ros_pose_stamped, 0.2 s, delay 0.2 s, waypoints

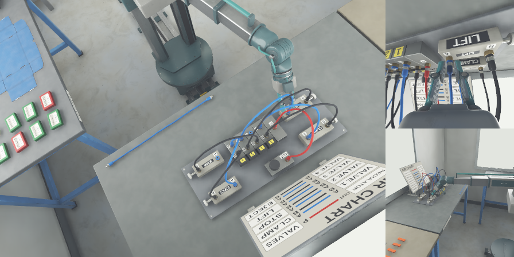R 910 116 74, 58 -16 -80, 26 97 0, 21. Base. Camera 1158 -243 1066, -36 1 -93, 51 84 -19
pose: {position: {x: 0.9096, y: 0.1161, z: 0.0745}, orientation: {x: 0.123, y: 0.940, z: -0.043, w: 0.314}}
gripper: {position: 0.0208}
base: {forward: 0.0000, left: 0.0000, turn_left: 0.000}

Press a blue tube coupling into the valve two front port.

pose: {position: {x: 0.8696, y: 0.1038, z: 0.0900}, orientation: {x: 0.166, y: 0.947, z: -0.014, w: 0.274}}
base: {forward: -0.0005, left: 0.0000, turn_left: 0.000}
